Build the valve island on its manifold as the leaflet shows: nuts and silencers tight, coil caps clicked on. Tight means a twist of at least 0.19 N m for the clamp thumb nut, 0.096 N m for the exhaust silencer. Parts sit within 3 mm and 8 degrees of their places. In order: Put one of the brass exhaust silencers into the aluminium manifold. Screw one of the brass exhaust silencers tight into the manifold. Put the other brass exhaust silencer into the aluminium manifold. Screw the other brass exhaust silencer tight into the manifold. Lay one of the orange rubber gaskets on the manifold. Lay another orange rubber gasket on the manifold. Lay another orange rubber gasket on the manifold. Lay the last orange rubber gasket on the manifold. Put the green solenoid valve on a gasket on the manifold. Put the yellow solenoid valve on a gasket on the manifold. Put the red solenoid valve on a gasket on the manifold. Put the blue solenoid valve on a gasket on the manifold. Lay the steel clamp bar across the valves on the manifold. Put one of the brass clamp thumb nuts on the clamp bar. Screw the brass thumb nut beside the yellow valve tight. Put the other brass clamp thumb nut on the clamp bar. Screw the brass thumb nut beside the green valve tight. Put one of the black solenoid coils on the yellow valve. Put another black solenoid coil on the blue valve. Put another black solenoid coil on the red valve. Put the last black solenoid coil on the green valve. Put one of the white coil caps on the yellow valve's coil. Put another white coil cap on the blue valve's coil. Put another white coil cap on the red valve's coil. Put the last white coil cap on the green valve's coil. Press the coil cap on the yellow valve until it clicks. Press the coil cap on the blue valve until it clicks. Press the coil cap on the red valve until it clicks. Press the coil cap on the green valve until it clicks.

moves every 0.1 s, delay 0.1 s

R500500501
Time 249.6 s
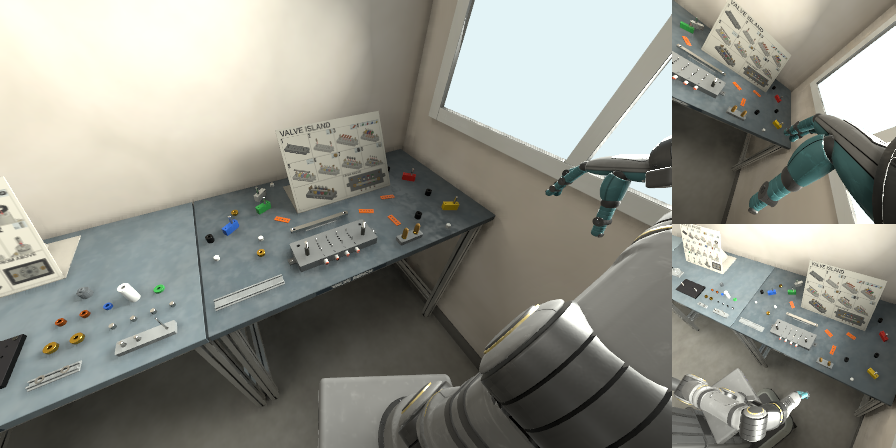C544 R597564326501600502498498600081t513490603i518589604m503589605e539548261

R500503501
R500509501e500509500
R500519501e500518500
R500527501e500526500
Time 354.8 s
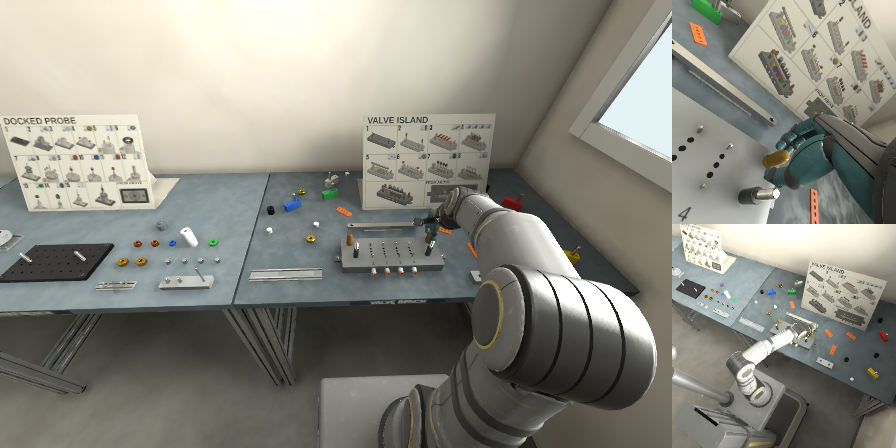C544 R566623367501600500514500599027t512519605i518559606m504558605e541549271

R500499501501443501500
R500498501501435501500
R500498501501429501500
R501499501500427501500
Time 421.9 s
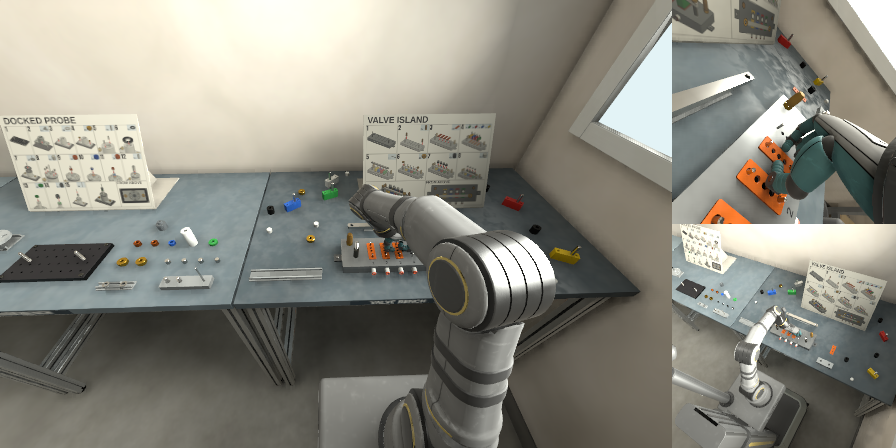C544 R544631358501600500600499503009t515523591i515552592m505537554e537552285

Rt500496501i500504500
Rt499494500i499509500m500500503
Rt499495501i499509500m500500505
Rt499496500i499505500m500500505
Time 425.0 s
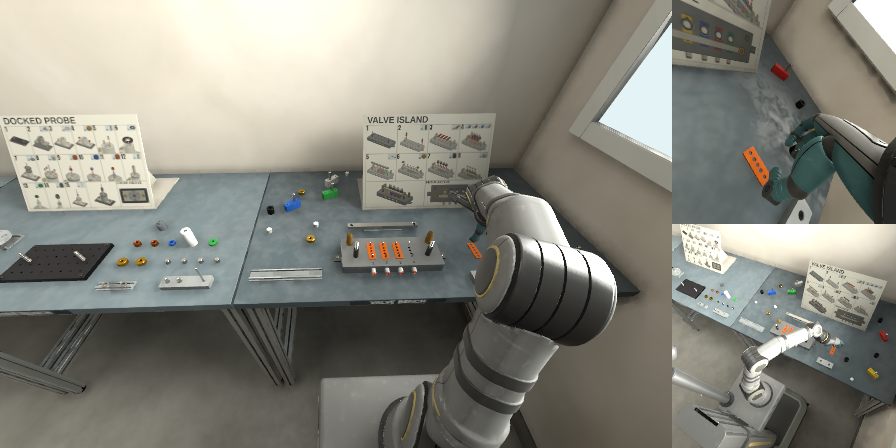C544 R602624363501600500593499536022t513516591i514563592m505537562e548552283

hold
R500500500
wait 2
R501510500500499500500
R501519501
R501526501
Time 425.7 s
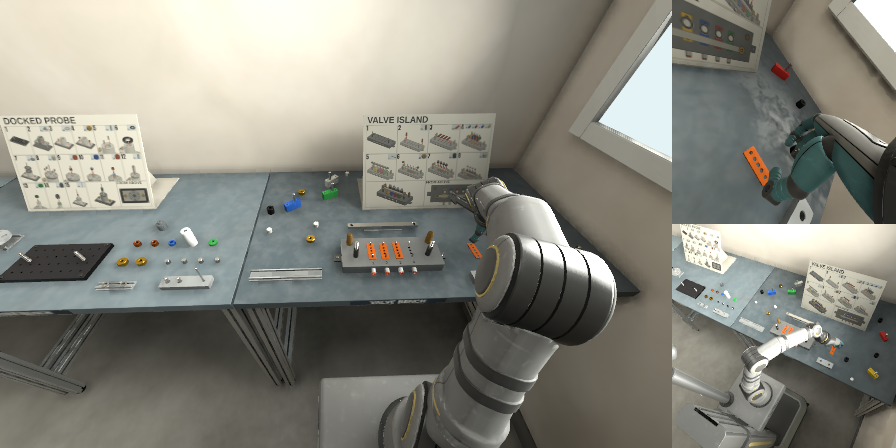C544 R602625364501600500593499537022t513516591i514563592m505537562e548552283

R501526501
R500525500
R500524500
R499519499
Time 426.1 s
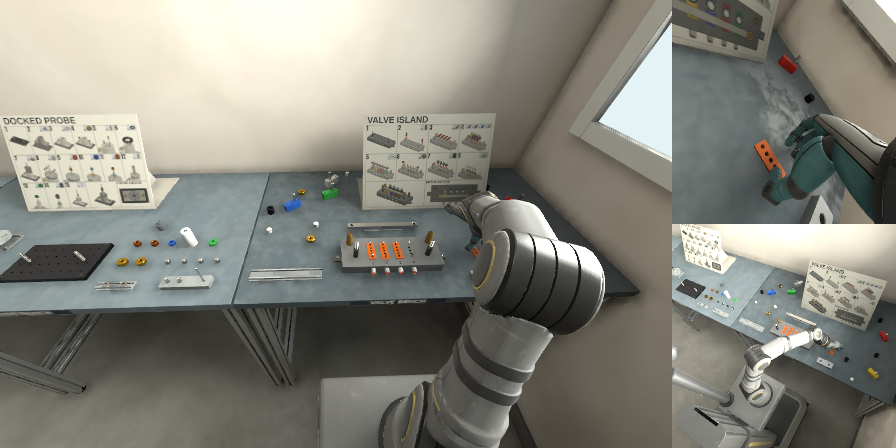C544 R602634364501600500593499537022t513516591i514563592m505537562e549554286

R500513500
R500507499
hold
hold
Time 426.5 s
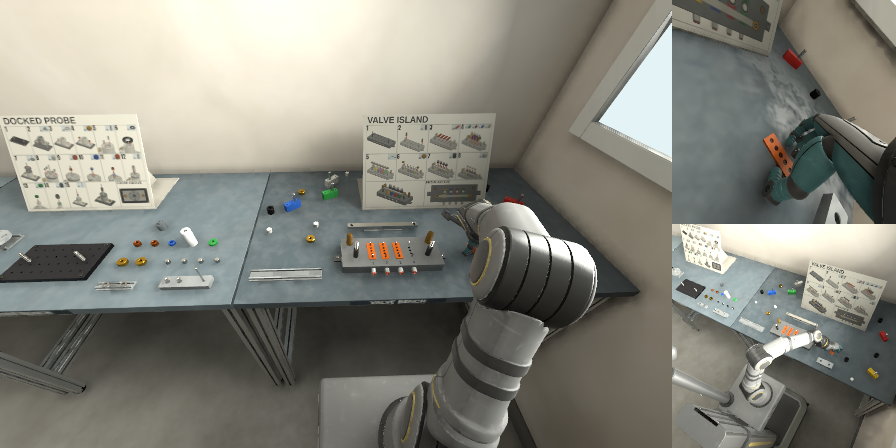C544 R602638364501600500593499537022t513516591i514563591m505537562e550555288

hold
Rt501503500i500498501
Rt501505500i500496501
hold
Ri500495500
Rt500502500i500495500
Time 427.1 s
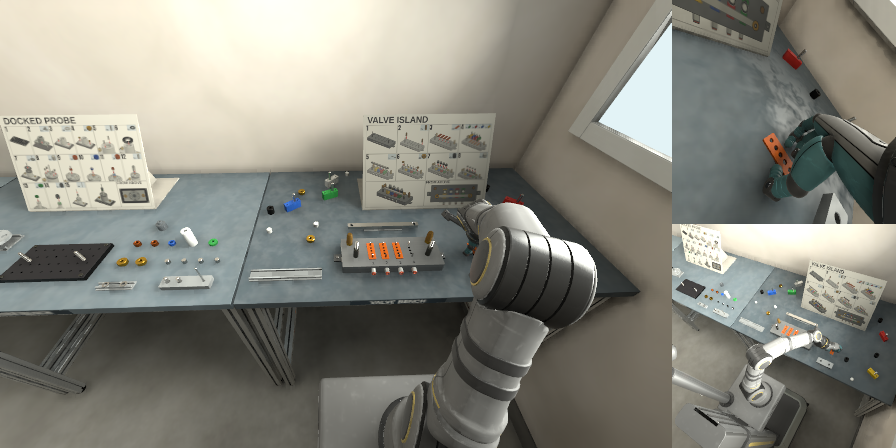C544 R602638363501600501593499537017t514519591i514560591m505537562e550555287

hold
Rt500502500i500496501
Rt500503500i500496501
Ri500496501
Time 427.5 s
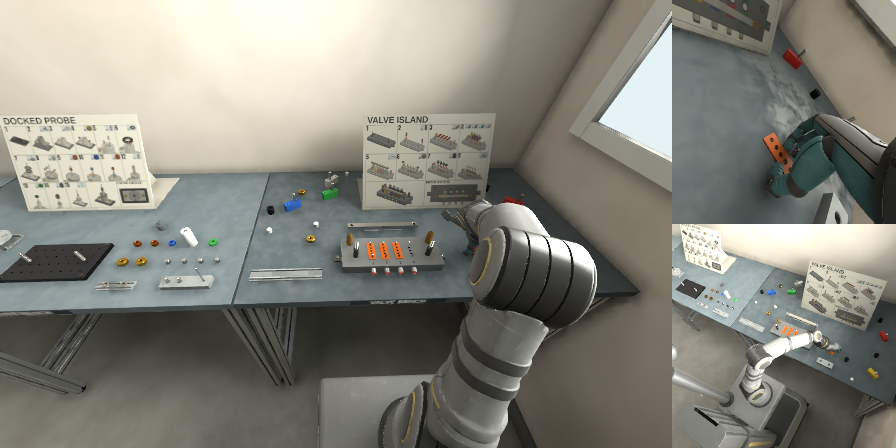C544 R602638363501600500593499537012t514522591i515555591m505537562e550555288

Rt500503500i500495501
Rt500500499i500499499
Rt500503498i500497498m500500497
hold
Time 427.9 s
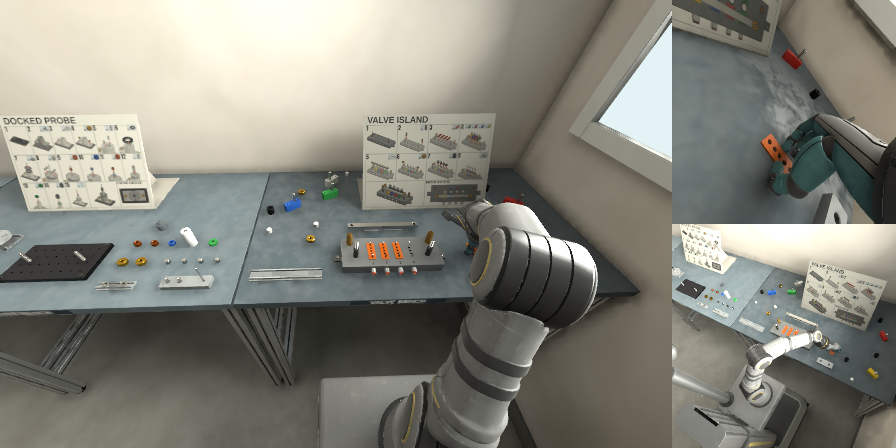C544 R602638363501600501593499537009t514523591i515552592m505537562e550554287

R500499500t501504498i501496499
R500495500t501504499m500500497
R498489499500497500500
R495483497500492500500m500500497
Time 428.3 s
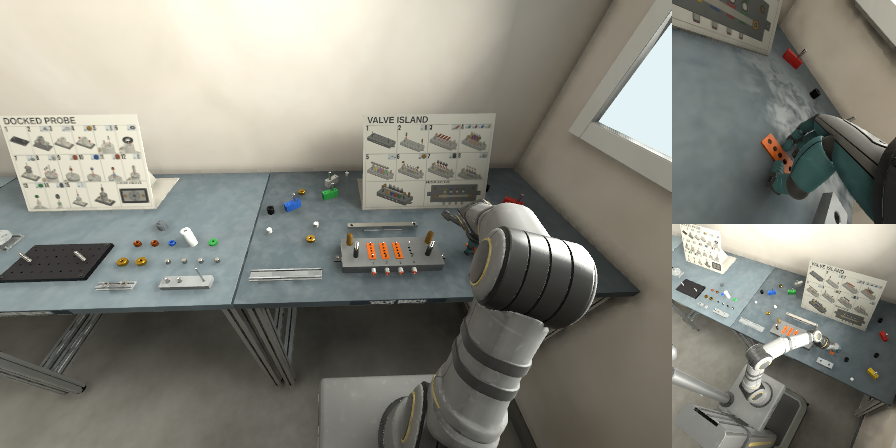C544 R602638363501600500593499537008t514524590i515552591m505537559e550554287

R487477492500481500500
R477472487500468500500m500500497
R470469484500458500500
R467468483500453500500
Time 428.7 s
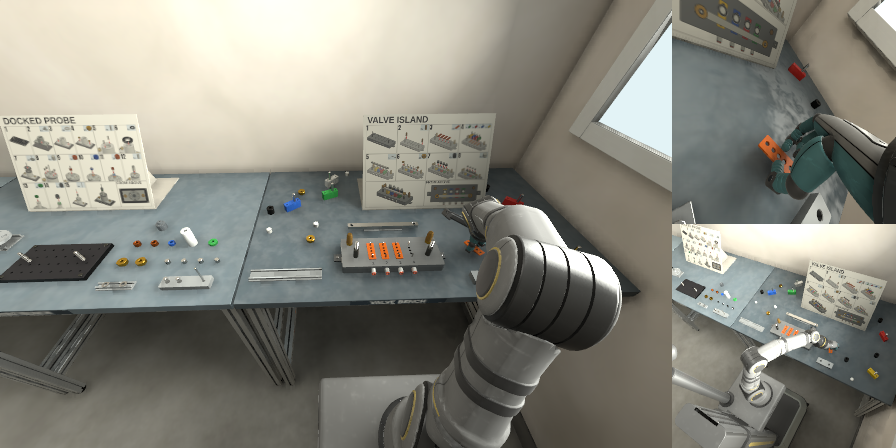C544 R598631361501600500585499553008t515524591i515552591m505537556e547551280

R467469484500452500500
R467469488500450500500
R466470491500449500500
R465471493501446501500
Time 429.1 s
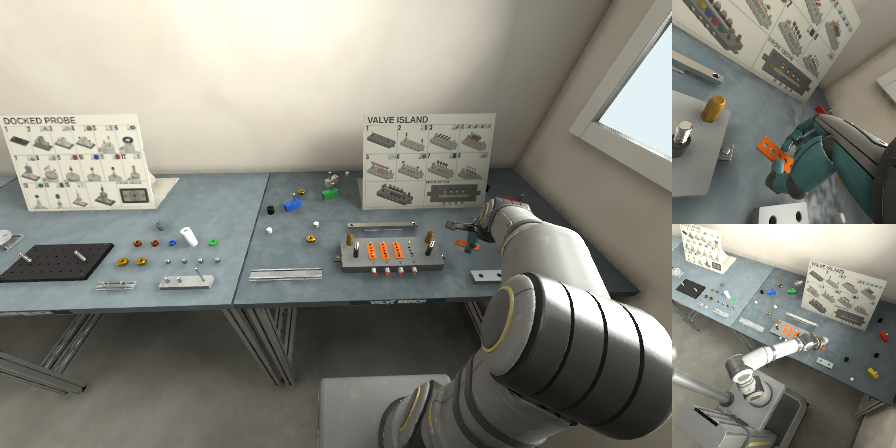C544 R587621356501600500545499589008t515524591i515552591m505537554e541548267

R464474495501445501500
R465481497501444502500
R467489499500444501500
R468496502500445501500
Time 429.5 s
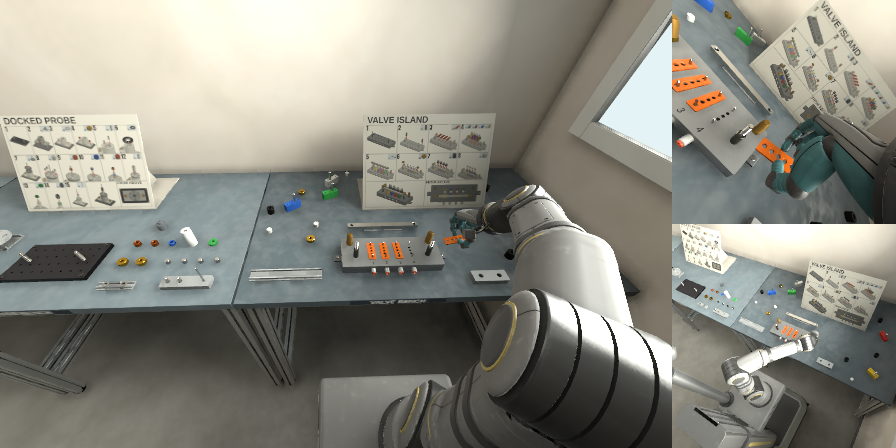C544 R575612354501600501485499599008t515524591i515552591m505537554e540548264

R468500504500445501500
R469502507499445501500
R470503509499444501500
R472506510499445501500
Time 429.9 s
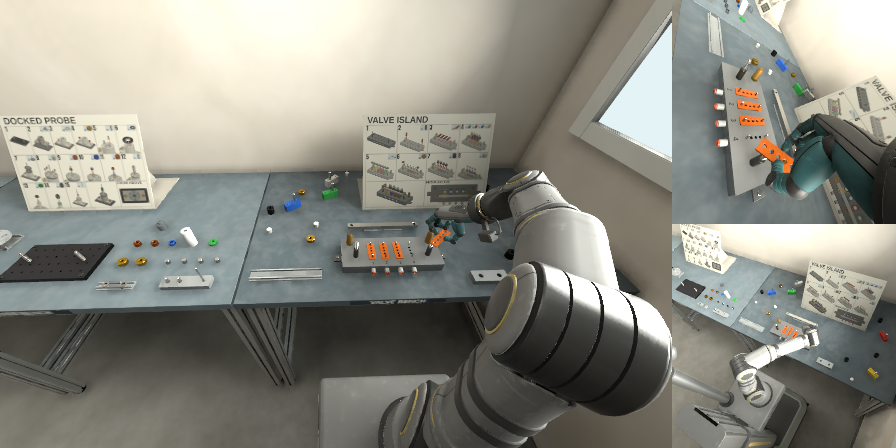C544 R563612355500600502429499570008t515524591i515552591m505537554e545549272

R473511511500447501500e520516541
R477524511500454501500
R482533510500463501500
R488536507500476501500
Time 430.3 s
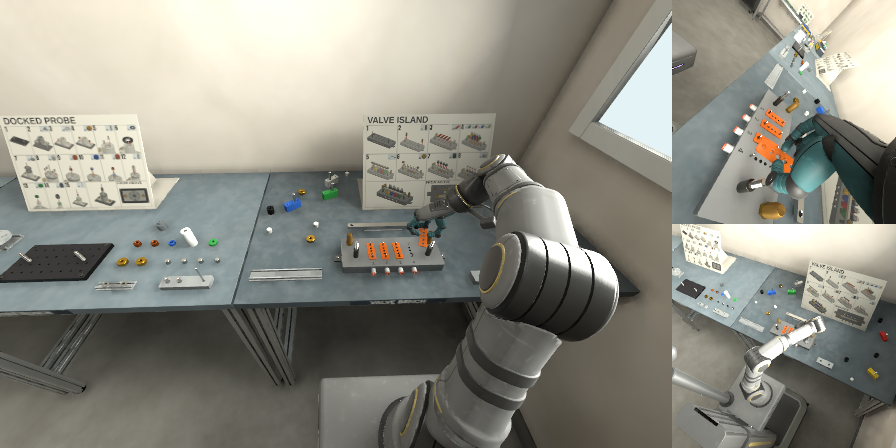C544 R554615358499600501401499516008t515524591i515552591m505537554e551554286

R493530504500486500500
R496519502
hold
hold
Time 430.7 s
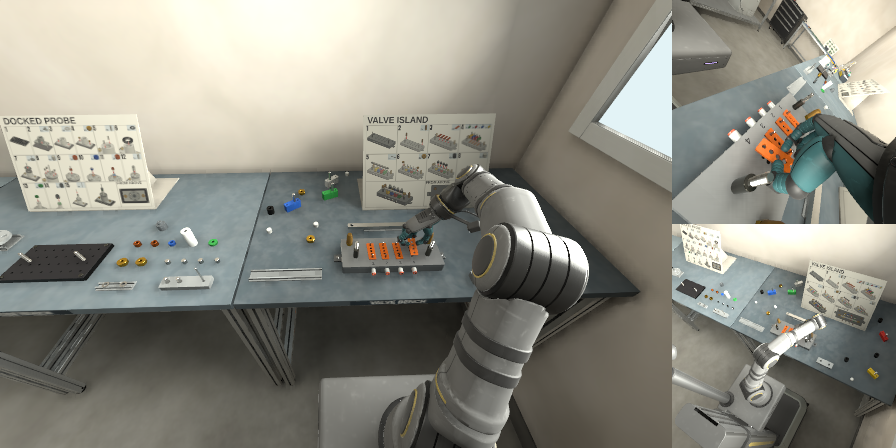C544 R550626359499600500400499493008t515524591i515552591m505537554e554558293

R501500500500500500500
hold
Ri500496499
Rt500502499i500497499m500500501
hold
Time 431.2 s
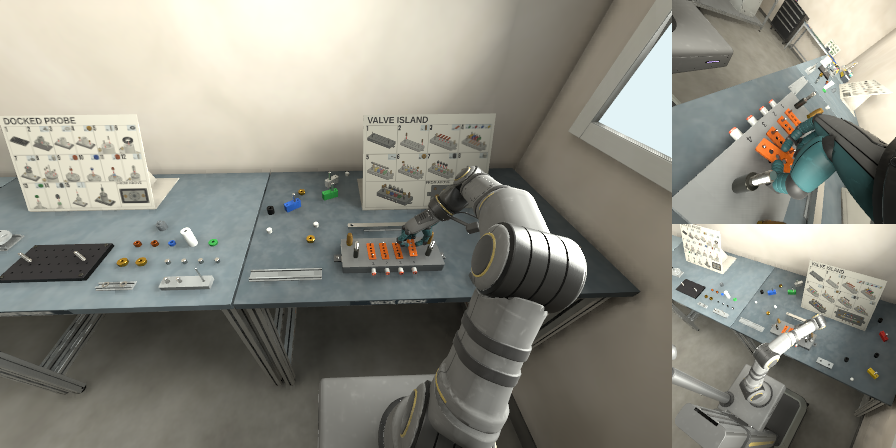C544 R550626359499600500400499493008t515524591i515552592m505537554e554558293

Rm500500502
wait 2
R499500501
R498500501
hold
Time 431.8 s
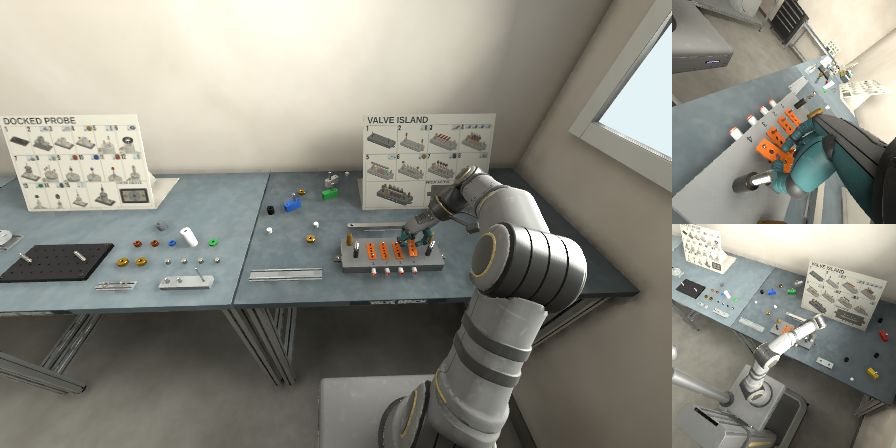C544 R550626359499600500400499493008t515524591i515552592m505537556e554558293

R499501501
R499503501
R500505501
R500506500
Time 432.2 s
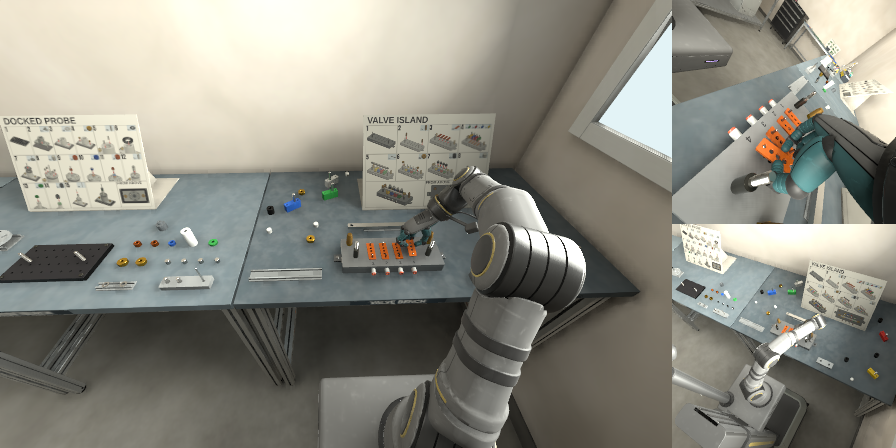C544 R550627360499600500400499493008t515524591i515552592m505537556e554559293

R500506500
R500507500
R500507500
R499507501
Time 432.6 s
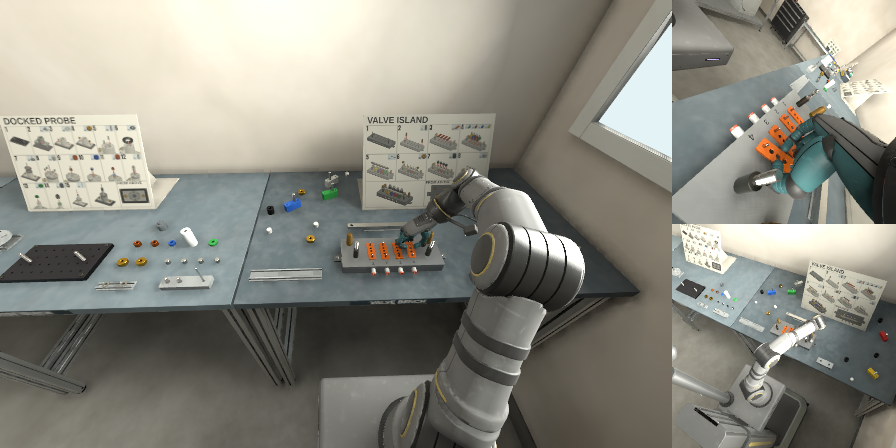C544 R550629360499600500400499493008t515524591i515552592m505537556e554559294

R499507501
R499507501t499503499
Ri501496500
Rt499504499i501496499m500500499
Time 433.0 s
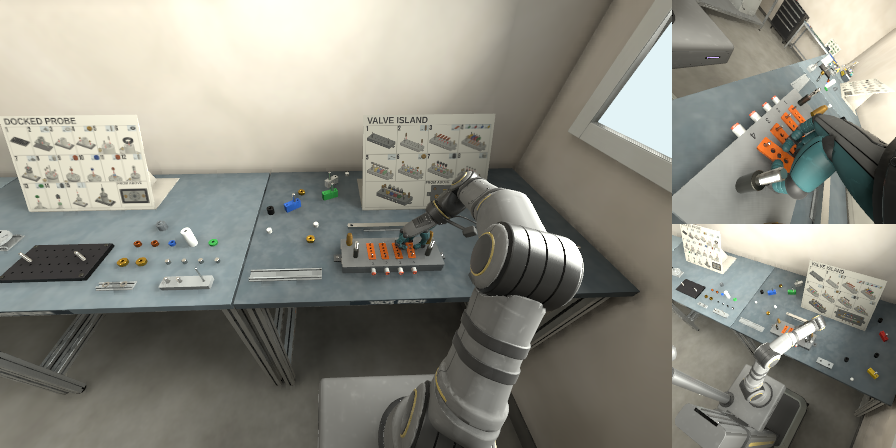C544 R550630360499600501400499493008t515524590i515552591m505537556e554559294

R499502500
Rm500500498
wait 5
Rt500502499i500498499
Rt501500500i500499500
Rt500499500i500501500
Rt499498500i500502500
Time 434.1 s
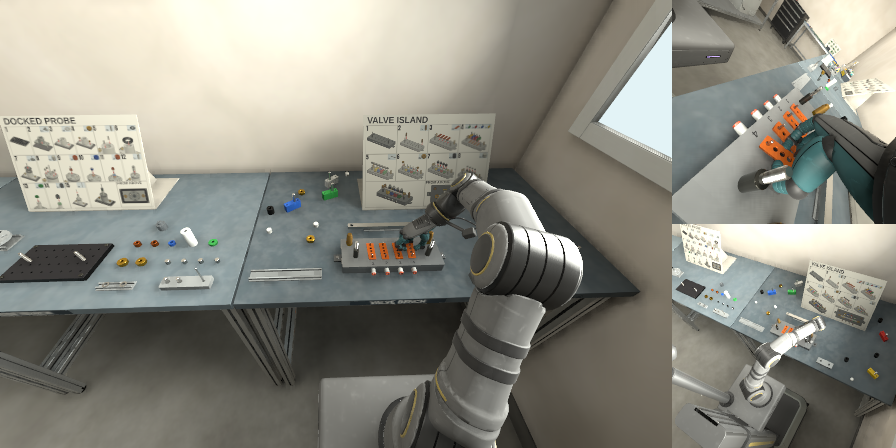C544 R550631360499600500400499493009t515524591i515552591m505537554e554559294

Rt499497500i500503500
Rt499497500i500503500
Rt499494499i499508500m500500503
Rt499496499i498508500m500500505
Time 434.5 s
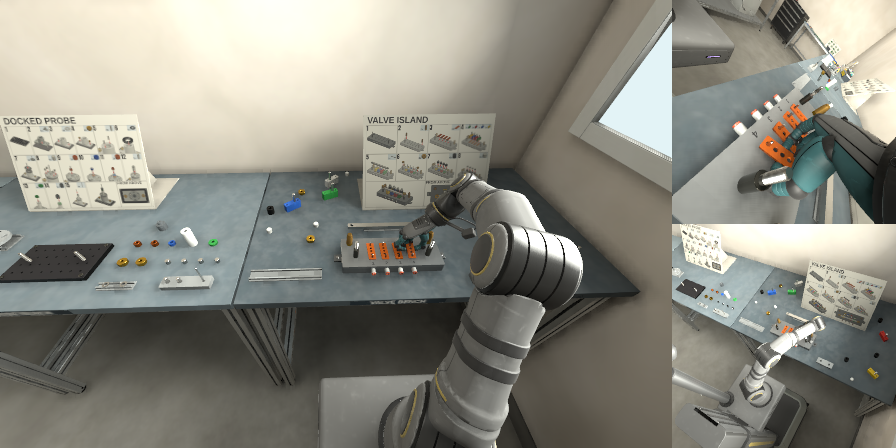C544 R550631360499600500400499493013t514520591i515554591m505537554e554559294

Rt500499499i498508500m500500505
Ri498506500m500500505
Ri499505501
Ri499505501
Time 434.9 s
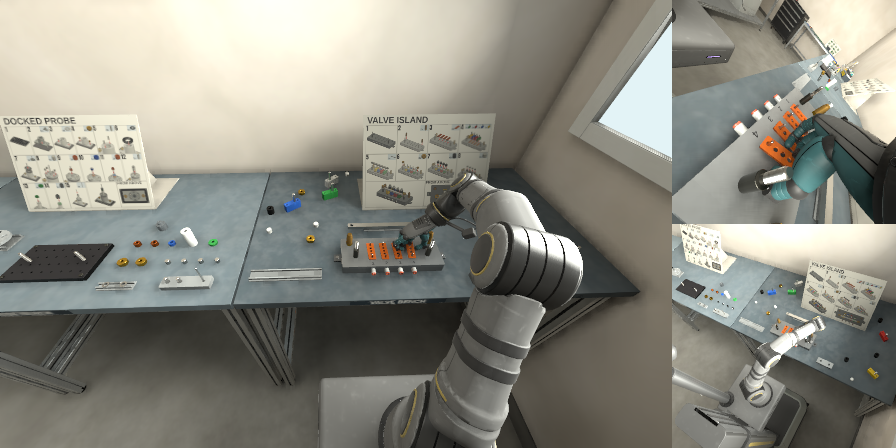C544 R550631360499600500400499493018t514517590i514560590m505537560e554559294

Ri499505502m500500501
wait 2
R500499502
R502499503t500502501i499501502
R502499504t500501500i500500501
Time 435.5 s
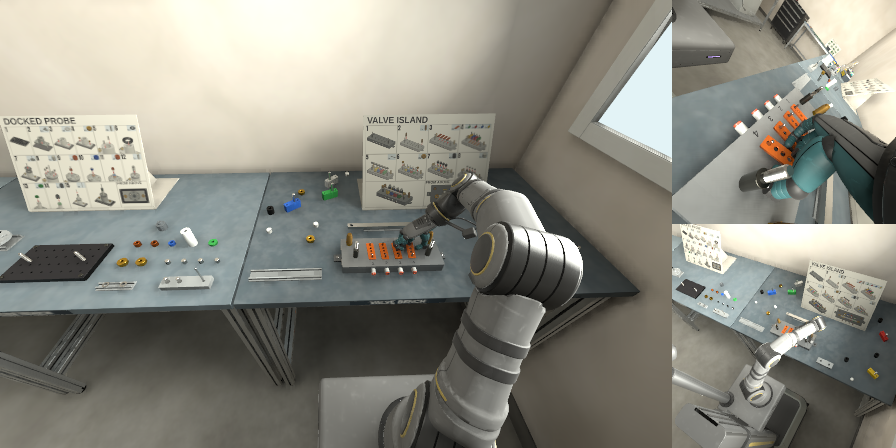C544 R550631360499600500400499493018t514518590i514561591m505537562e554559294

R502499503t500504499i500496499m500500498
R502500502i501495498m500500497
R502500501t500503499
R502500501t500500501i500499501m500500502
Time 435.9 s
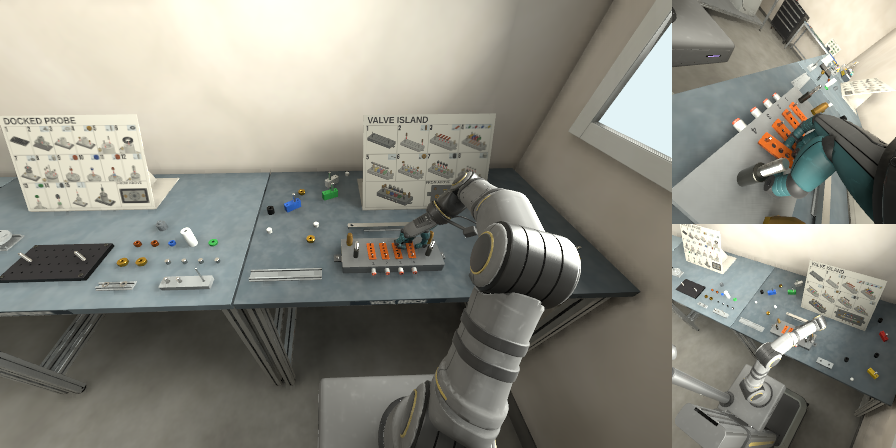C544 R551631361499600500400499493013t514521589i514557590m505537560e555560295

R502499501t500499501i500500501
R502499501t500502500i500497500m499500500
R502499501t500500501i500501500m500500501
R502500501
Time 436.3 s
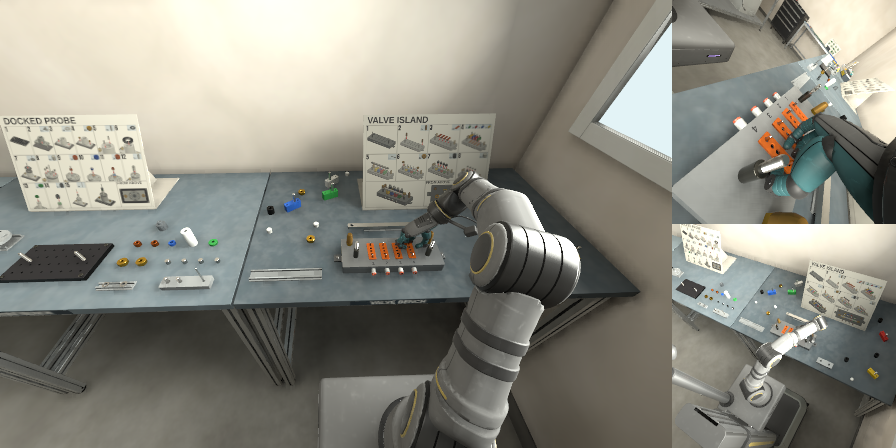C544 R551631361499600500400499493012t514522590i514556591m505537561e555560295

Rt500499500
R501500501t500499500
hold
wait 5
R500485500
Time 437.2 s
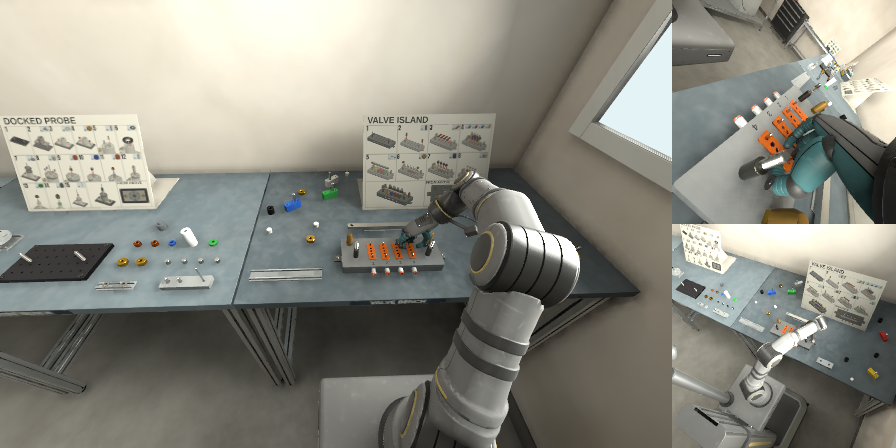C544 R552631361499600500400499493014t514521591i514558591m505537562e555560295

R499470502500502500500
R495454506500513500500
R490447512500525500500
R485443516500538500500
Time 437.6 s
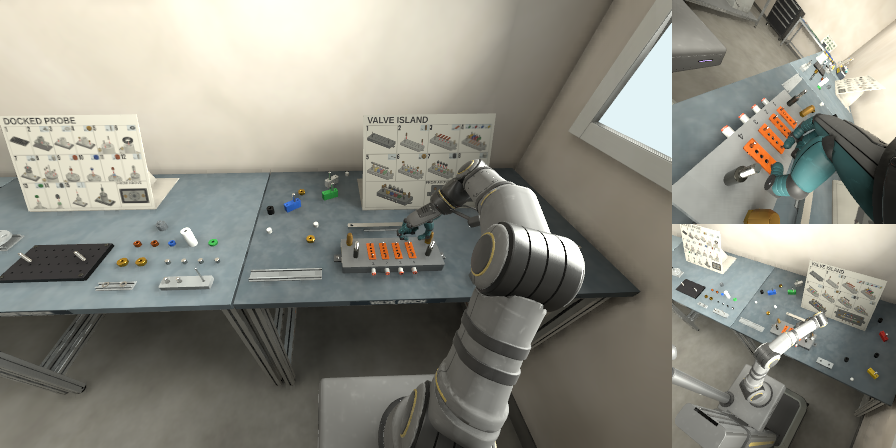C544 R551621362499600500400499500014t514521591i514558591m505537562e554559294

R481442520500545500500
R478443522500550501500
R478445523500551501500
R478448524501552501500
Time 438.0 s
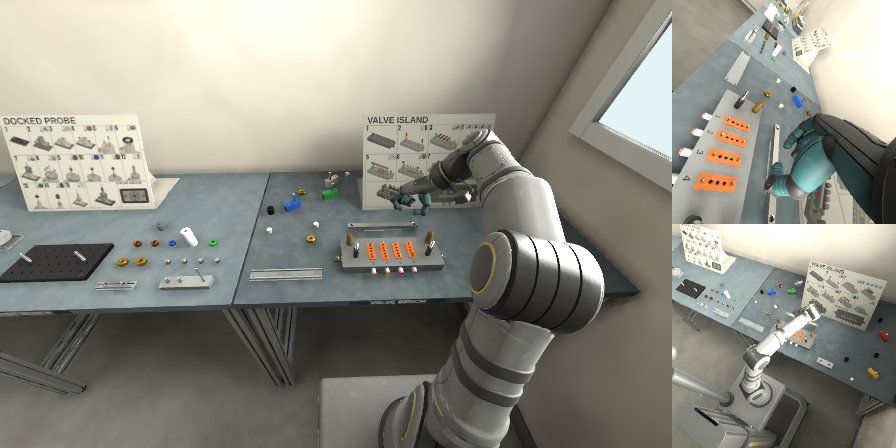C544 R545602370500600500413500550014t514521591i514558591m505537562e548553285

R479451524501552500500
R480455523501550500500
R482460521501546500500
R488473515501532501500
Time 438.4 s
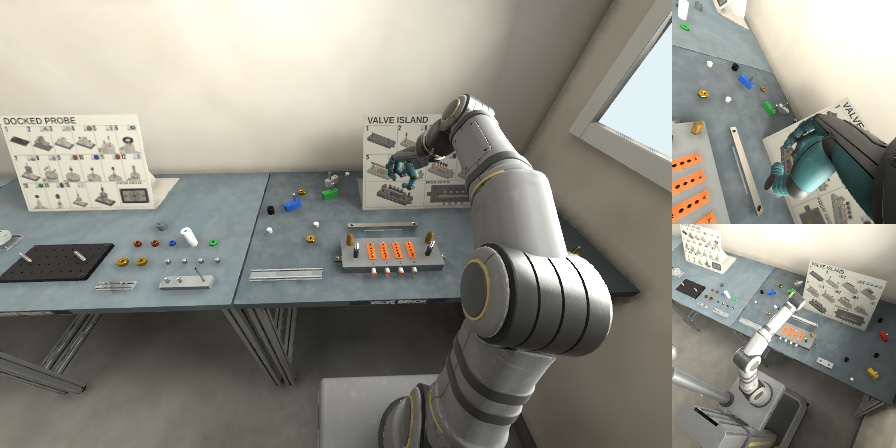C544 R538586378500600500456500590014t514521591i514558591m505537562e542550279

R494486508
hold
hold
hold
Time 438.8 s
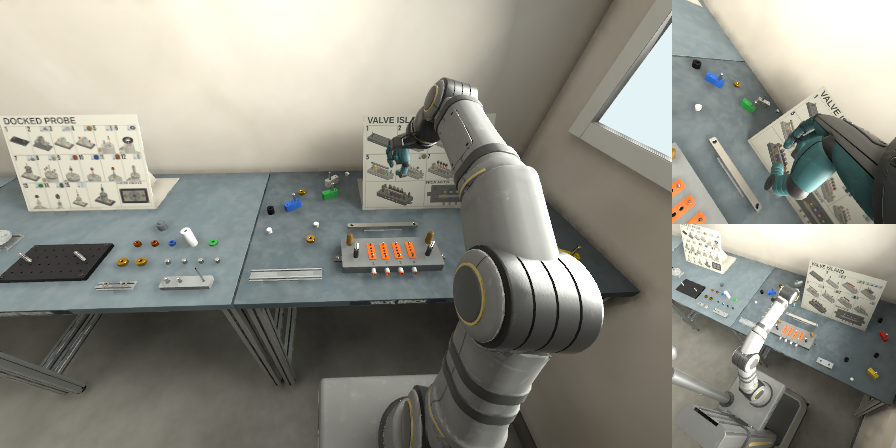C544 R536581380500600501476499597014t514521591i514558591m505537562e540550279

hold
hold
hold
R501501500
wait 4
Rt501498503i500502504m500500503
Rt501492510i500513512m499503517
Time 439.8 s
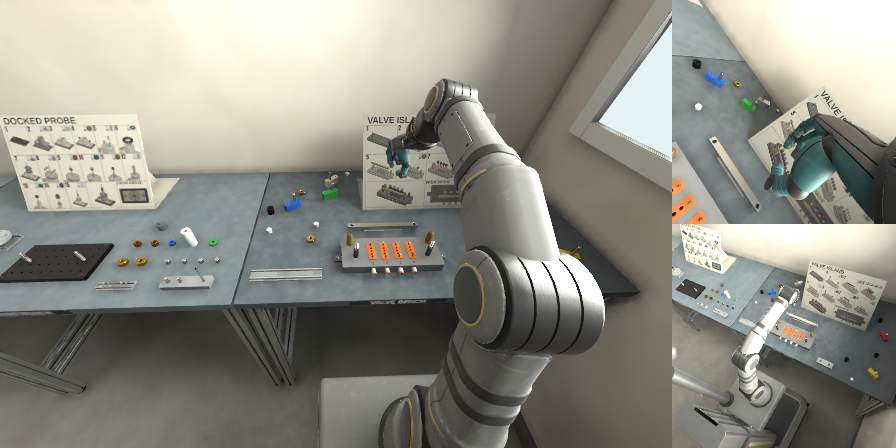C544 R536581380500600501475499597014t514521591i514558591m505536562e540550279

Rt501479514i501524514m498521536
Rt500473510i502525508m498541538
Rt500476504i504518501m499549526
Rt498486499
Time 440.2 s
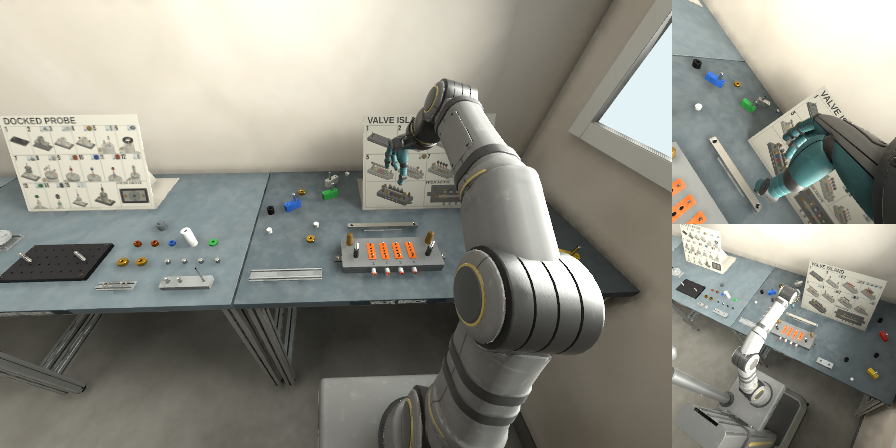C544 R536581380500600501475499597061t515499605i515583605m503562602e540550279

Rm500518501
Rm500507499
B501500500
B508504500
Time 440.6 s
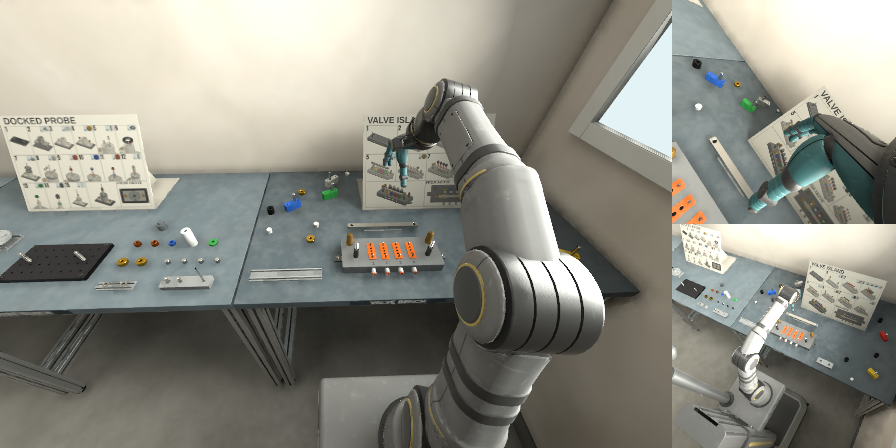C544 R536581380500600501475499597081t513490603i518589604m503589605e540550279

B520510500
B534518500
B544523500
B550526500
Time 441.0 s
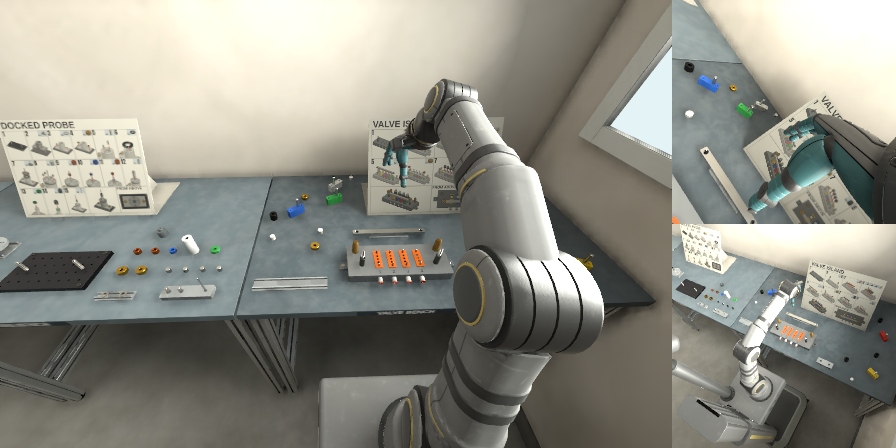C544 R536581381500600502475498597081t513489603i518589604m503589605e541550277

B552527500
B548525500
B539520500
B526513500
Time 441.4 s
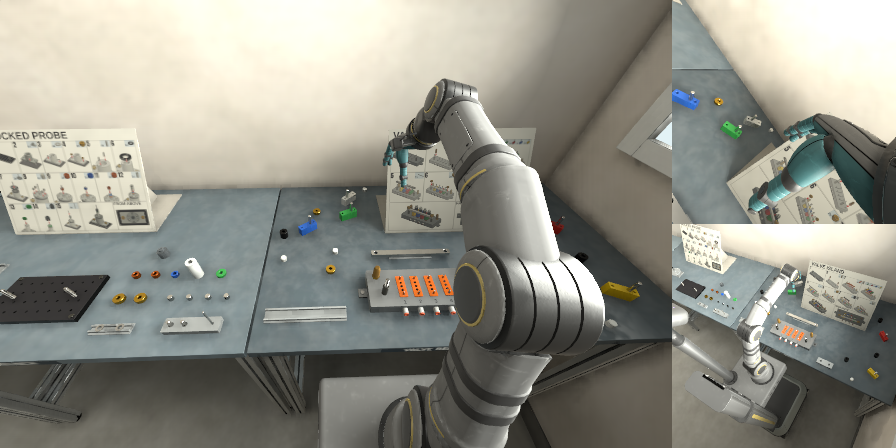C544 R537581380500600501475499597081t513489603i518589604m503590605e542550276

B512506500
hold
hold
hold
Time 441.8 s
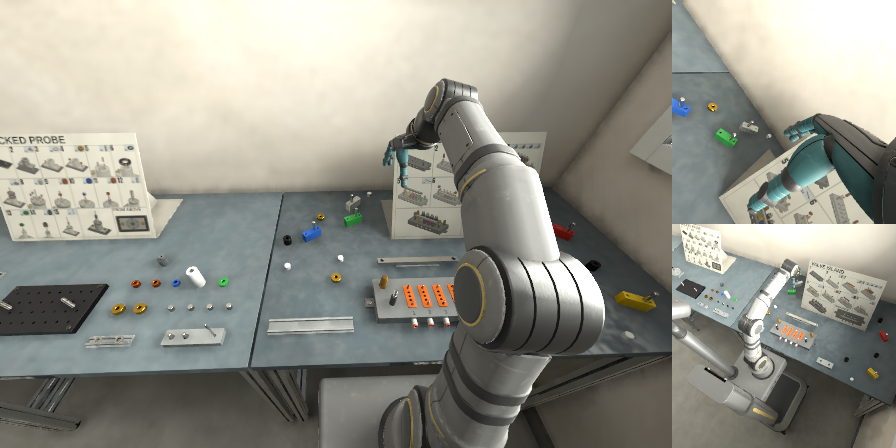C544 R536581380500600501475499597081t513489603i518589604m503590605e540550279

hold
R492512506500517500500t500502501i500498501m500497500
R483524512500534500500t499505501i500496501m500495500
R472536518500548500500i500496501m500495500
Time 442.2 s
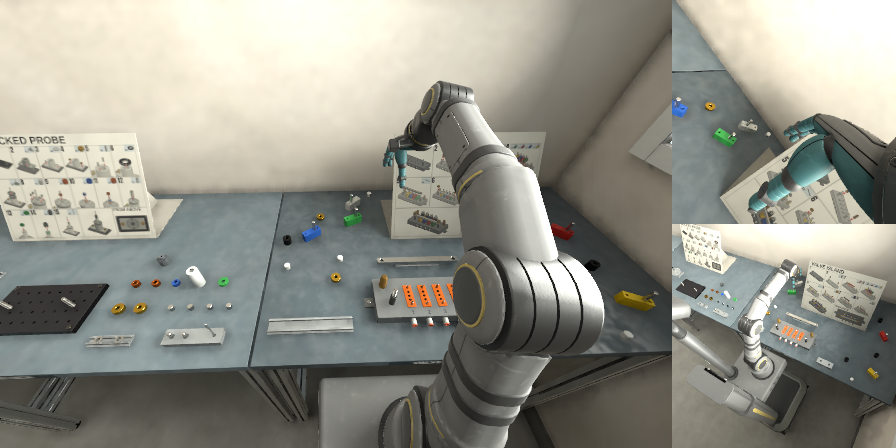C544 R535583381500600501484499599081t513490603i518588605m503588605e540550279

R468542521501553500500t500505501i500495500m500495500
R467546523501555500500
R468548524501556499500t500503500
R469550522501555499500t500500501i500499500m500498500
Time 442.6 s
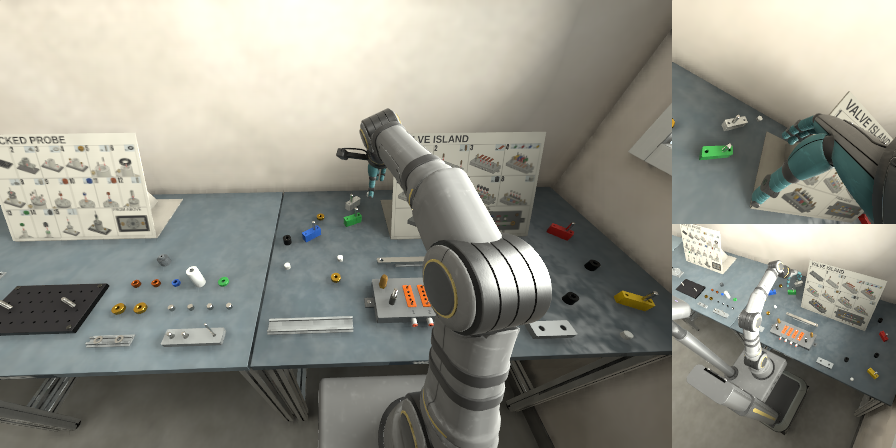C544 R526597388500600500543500590075t513495605i518582605m503583605e535552284

R470550520501552499500t500505501i500496501m500497500
R475544515501543499500t500499499i500499500m500499500
R481535512501533499500t500502500i500498500m500499500
R490522507501520499500t500504501i500497501m500499501
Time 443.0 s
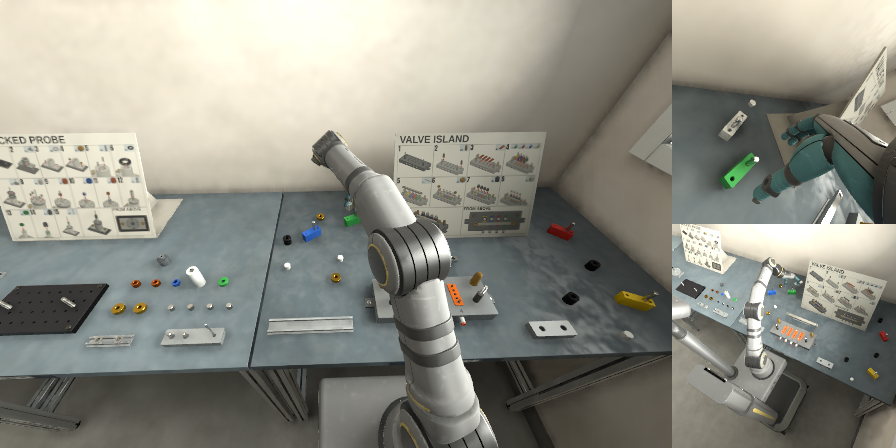C544 R517613394501600500585500553070t513497605i518580605m503581605e524564301

R495511503t500498499i500502500m500501500
Rt500497499i500501500m500501500
Rt500501500i500498500m500499500
Rt500503501
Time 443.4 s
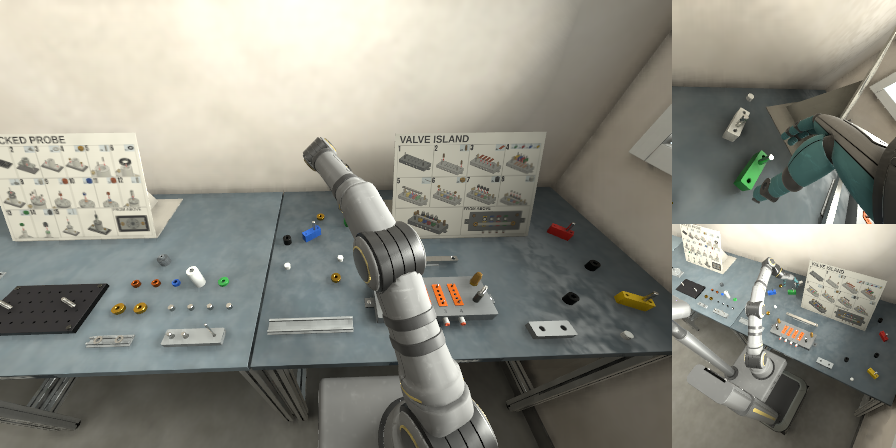C544 R515617395501600501591498541071t513497605i518580606m503581605e519571307

Rt500500499i500502500m500501500
Rt500498499
R501499500
R501498500
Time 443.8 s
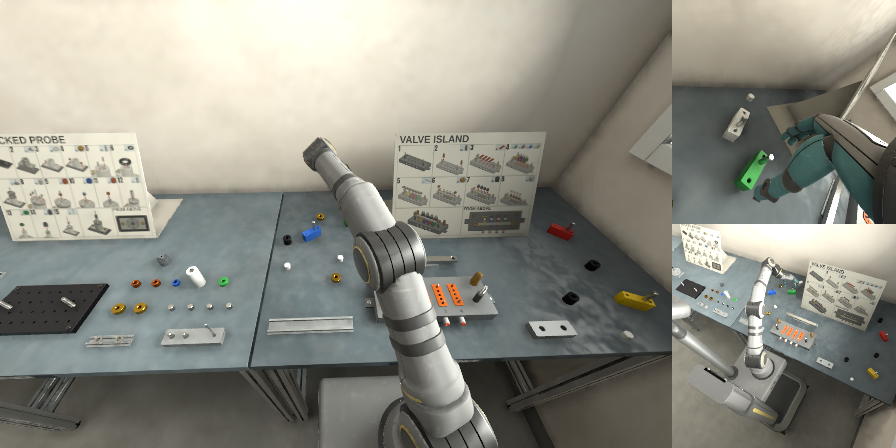C544 R515617395501600501591498542071t513498605i518581606m503581605e519571307

hold
hold
hold
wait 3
R501509501
